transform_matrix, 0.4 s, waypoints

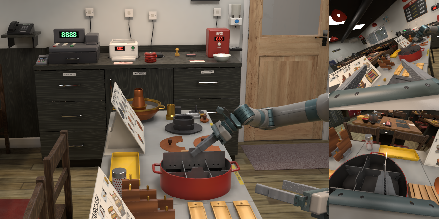R 671 -134 119, 75 22 -62, 27 -96 0, 2. L 360 444 266, 84 -53 -7, -53 -81 -24, 128. Base. Camera 398 1655 829, 21 -94 -28, -98 -21 0
right matrix: 0.597 0.273 0.754 0.671 0.166 -0.962 0.217 -0.134 0.785 -0.004 -0.620 0.119; gripper: 0.002
left matrix: -0.073 -0.533 0.843 0.360 -0.244 -0.810 -0.533 0.444 0.967 -0.244 -0.071 0.266; gripper: 0.128
base: 0.000 0.000 0.000

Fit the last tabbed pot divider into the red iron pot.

right matrix: 0.596 0.274 0.755 0.671 0.166 -0.962 0.217 -0.133 0.785 -0.004 -0.619 0.082; gripper: 0.000
left matrix: -0.074 -0.533 0.843 0.360 -0.245 -0.810 -0.533 0.444 0.967 -0.246 -0.070 0.266
